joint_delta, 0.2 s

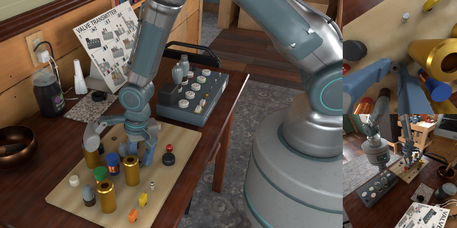R joints -29 43 119 10 14 52, 446 239 31, 4 7 -100, 54 84 8, 24. Torso joints 184. Camera -32 693 696, 48 -64 -59, -80 -60 0

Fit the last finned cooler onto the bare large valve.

R500490500492510508492
